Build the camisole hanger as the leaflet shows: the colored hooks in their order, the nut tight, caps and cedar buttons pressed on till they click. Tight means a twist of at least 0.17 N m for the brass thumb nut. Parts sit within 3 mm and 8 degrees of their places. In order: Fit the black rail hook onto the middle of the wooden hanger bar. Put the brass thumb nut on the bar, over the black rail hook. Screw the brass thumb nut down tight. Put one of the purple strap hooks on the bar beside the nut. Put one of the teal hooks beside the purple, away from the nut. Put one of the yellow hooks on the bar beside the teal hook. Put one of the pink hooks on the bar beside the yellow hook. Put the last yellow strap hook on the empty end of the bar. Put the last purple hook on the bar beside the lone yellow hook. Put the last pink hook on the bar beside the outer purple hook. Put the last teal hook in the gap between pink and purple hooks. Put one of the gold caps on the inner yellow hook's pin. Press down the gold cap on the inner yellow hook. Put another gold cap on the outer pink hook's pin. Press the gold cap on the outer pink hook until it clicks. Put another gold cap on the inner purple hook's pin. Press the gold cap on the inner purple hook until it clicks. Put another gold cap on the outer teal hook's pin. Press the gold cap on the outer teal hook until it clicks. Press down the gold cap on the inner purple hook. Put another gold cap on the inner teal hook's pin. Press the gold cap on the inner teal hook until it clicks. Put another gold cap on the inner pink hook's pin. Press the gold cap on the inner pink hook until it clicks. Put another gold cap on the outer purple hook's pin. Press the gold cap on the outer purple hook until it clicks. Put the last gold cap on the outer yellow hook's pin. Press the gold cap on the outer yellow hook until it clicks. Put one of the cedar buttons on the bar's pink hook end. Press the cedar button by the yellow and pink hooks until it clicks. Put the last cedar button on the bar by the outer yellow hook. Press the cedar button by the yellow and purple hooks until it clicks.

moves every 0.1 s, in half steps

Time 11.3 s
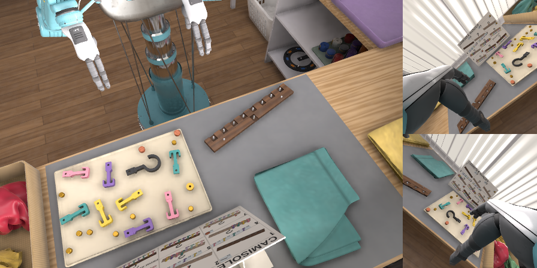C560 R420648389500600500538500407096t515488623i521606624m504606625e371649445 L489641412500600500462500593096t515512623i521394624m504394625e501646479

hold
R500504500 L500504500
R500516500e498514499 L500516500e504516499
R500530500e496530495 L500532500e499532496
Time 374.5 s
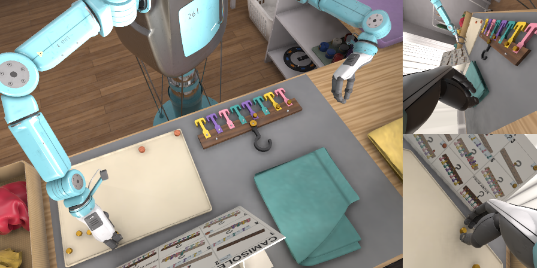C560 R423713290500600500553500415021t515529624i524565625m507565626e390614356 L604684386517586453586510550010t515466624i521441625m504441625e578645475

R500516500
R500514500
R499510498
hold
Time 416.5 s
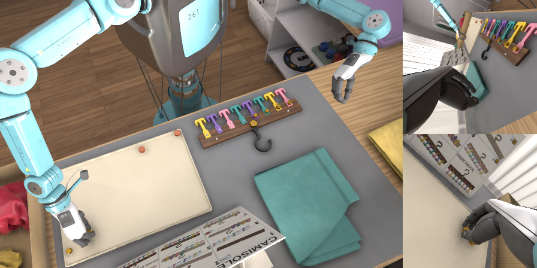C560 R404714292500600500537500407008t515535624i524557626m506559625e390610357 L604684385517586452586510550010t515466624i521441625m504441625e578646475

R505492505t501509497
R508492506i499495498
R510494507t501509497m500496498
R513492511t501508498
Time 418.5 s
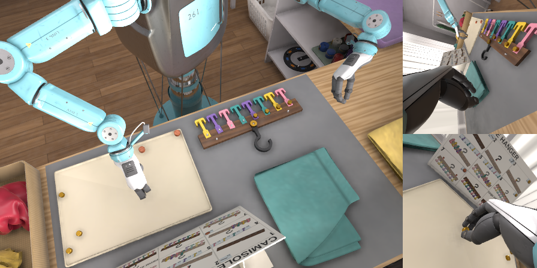C560 R447706324500600500534500406008t515535624i524557626m506559625e379617368 L604684385517586452586510550010t515466624i521441625m504441625e578646475

R577496561500506500500
R580498563500504500500
R582498562502504499500
R582498564502506499500e593514430 Le500502500
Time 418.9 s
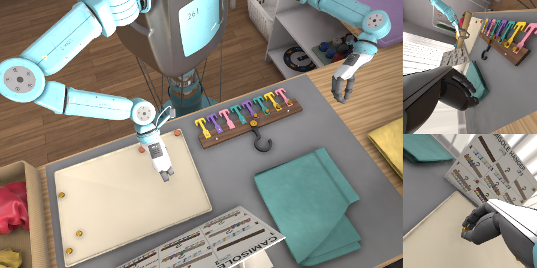C560 R464705337500600500530500405008t515535624i524557626m506559625e393616354 L604684385517586452586510550010t515466624i521441625m504441625e578645475

R581500567500506500500
R587502573502506499500
R587498567502506499500e624536453
R579498561500506500500
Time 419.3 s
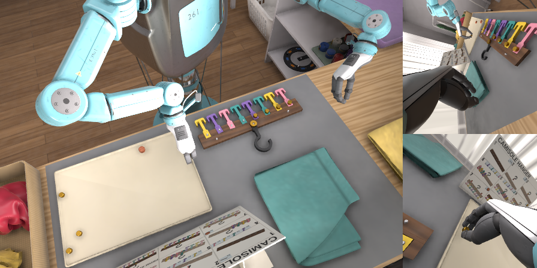C560 R481705351501600500526500403008t515535624i524557626m506559625e416623342 L604684385517586452586510550010t515466624i521441625m504441625e578646475

R577498559500504500500
R572500559501504502500
R569502555501506502500e615530501
R569504553500506500500
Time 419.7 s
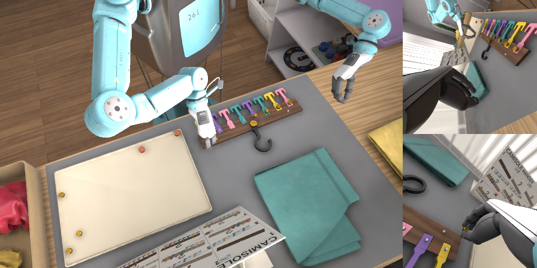C560 R495705362500600500522500403008t515535624i524557626m506559625e441630339 L604684385517586452586510550010t515466624i521441625m504441625e578646475

R568504550500506500500e602520517
R561504547500504500500
R558504544500504500500e580518525
R553506541500506500500
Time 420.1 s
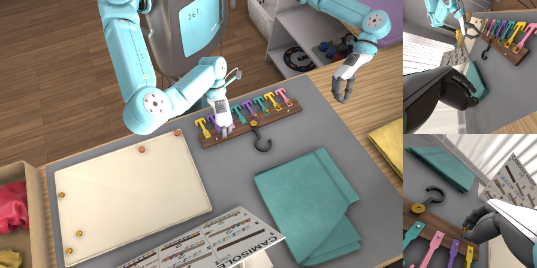C560 R510706373500600500518500402008t515535624i524557626m506559625e461635344 L604684385517586452586510550010t515466624i521441625m504441625e578646475

R550504536
R543506534500504500500
R538506531499506498500
R535506528499506498500e541510526
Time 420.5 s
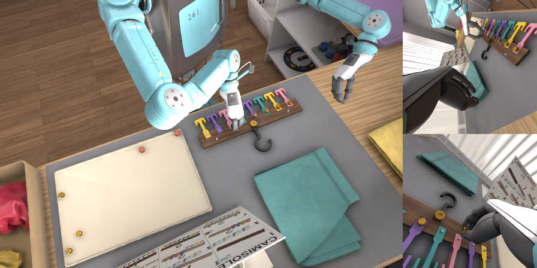C560 R519708380500600500514500401008t515535624i524557626m506559625e472639350 L604684385517586452586510550010t515466624i521441625m504441625e578646475

R532506524500504500500
R527506522500504500500
R522506519500506500500t502507498i498495498m500495498
R518504514502506499500
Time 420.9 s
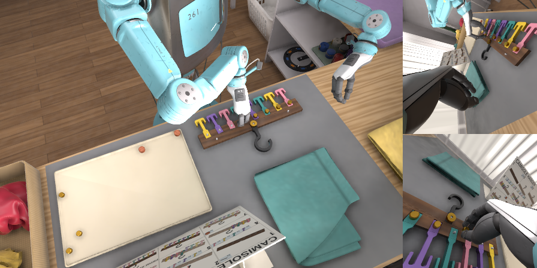C560 R525709384500600500510500400008t515535624i524556626m506558625e479641355 L604684385517586452586510550010t515466624i521441625m504441625e578646475

R515506510502504499500
R513506509500504500500
R510506507
R507506504
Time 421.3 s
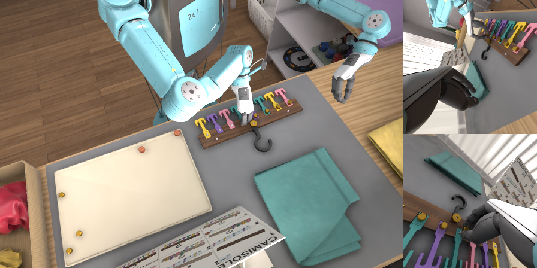C560 R527710386500600500508500400008t516535624i523556625m506558625e481643357 L604684385517586452586510550010t515466624i521441625m504441625e578646475

R505506503
R502504501
R501504502
hold
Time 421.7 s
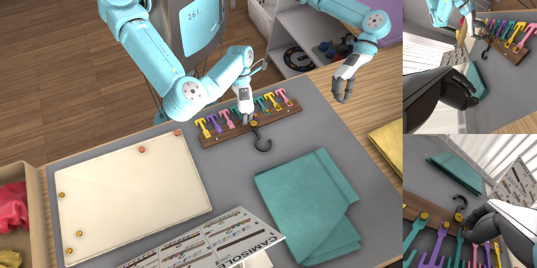C560 R528711386500600500508500400008t516535624i523556625m506558625e482643358 L604684385517586452586510550010t515466624i521441625m504441625e578646475

R500502500500502500500
hold
Rt500508498m500497498
hold
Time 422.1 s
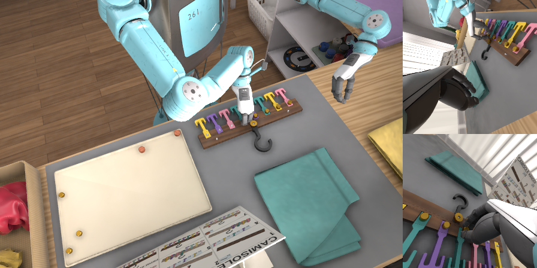C560 R528711386500600500507500400008t516534625i523556625m506558625e482644358 L604684385517586452586510550010t515466624i521441625m504441625e578646475

R501502502
R499504502
R499506502
R500506500
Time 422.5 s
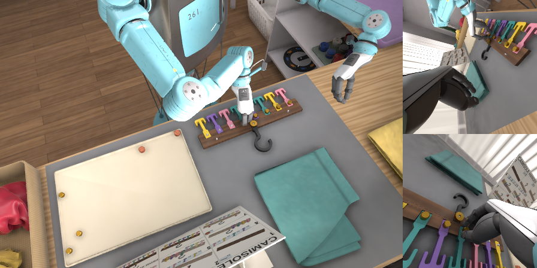C560 R528712387500600500507500400008t515535625i523556625m507558625e482644359 L604684385517586452586510550010t515466624i521441625m504441625e578646475

R500506500
R500506500
R501506502
hold
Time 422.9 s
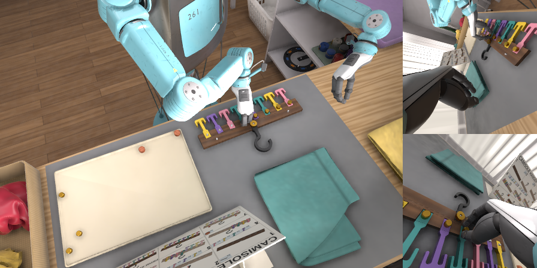C560 R528713387500600500507500400008t515535625i523556625m507558625e482645359 L604684385517586452586510550010t515466624i521441625m504441625e578646475

R500500500
hold
hold
Rt500504499i500498500m500498500
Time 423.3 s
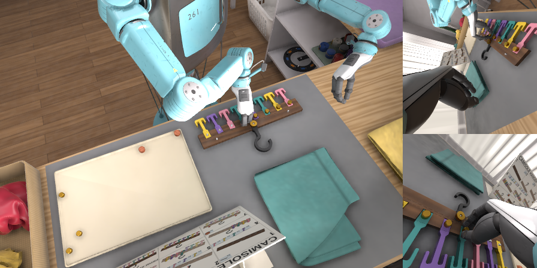C560 R528713387500600500507500400008t515535625i523556625m507558625e482645359 L604684385517586452586510550010t515466624i521441625m504441625e578646475

Rt500501500i500499500m500499500
Rt500499500i500501500m500501500
Rt500498500i499502500m500502500
Rt500498500i500503500m500503500
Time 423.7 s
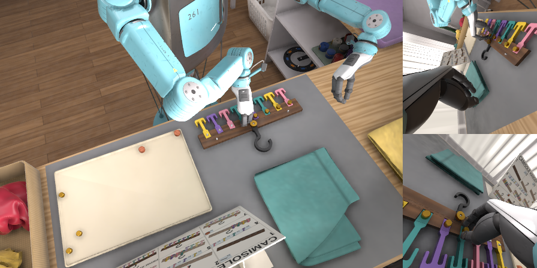C560 R528713387500600500507500400011t515533625i524558626m507560625e482645359 L604684385517586452586510550010t515466624i521441625m504441625e578646475

Rt500497500i500503500m500503500
hold
Rt500499500i500503500m500500499
Rm500499500
Rm500500501
R500498500t500501500m500501501
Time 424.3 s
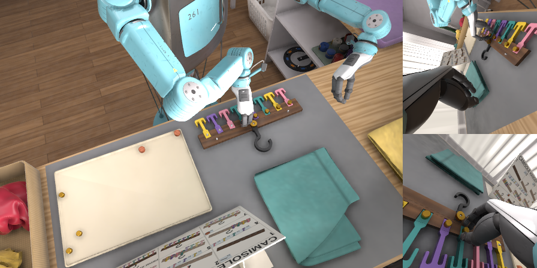C560 R528713387500600500507500400017t515530625i524562626m507562625e482645359 L604684385517586452586510550010t515466624i521441625m504441625e578646475

R498492499
R498486499
R498484499
R500488500e505488496
